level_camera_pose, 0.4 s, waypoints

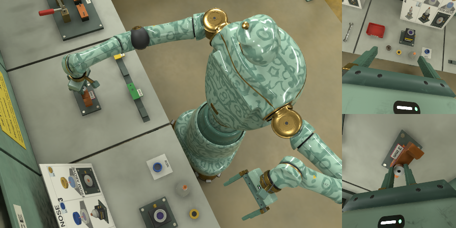R -249 1275 607, 0 100 1, -30 0 -95, 26. L 330 1050 119, -57 76 -31, -43 4 90, 110. Base. Camera 1376, 10 93 37, 99 -11 0
R438819402500600501470500405026 L582762280443576469457504590110 B500500500

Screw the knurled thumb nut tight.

R438819402500600500434500425036
